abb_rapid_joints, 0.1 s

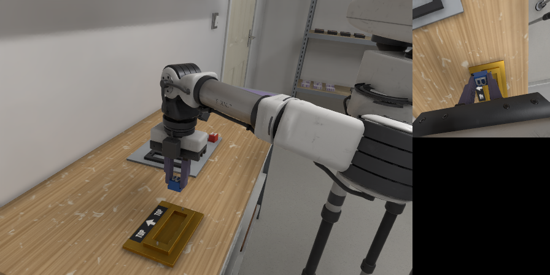R joints -50 106 84 115 73 89 62, 672 -68 87, 0 0 -100, -80 59 -1, 25. Torso joints 585. Camera 793 484 463, -28 -86 -43, -96 27 9
MoveAbsJ [-50.5,105.8,83.9,114.6,73.2,88.6,61.7], vmax, fine, tool0;
g_MoveTo 25.1;
Set_torso [585.2];

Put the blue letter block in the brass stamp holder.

MoveAbsJ [-54.4,105.3,83.5,114.8,73.6,89.2,65.1], vmax, fine, tool0;
g_MoveTo 19.2;
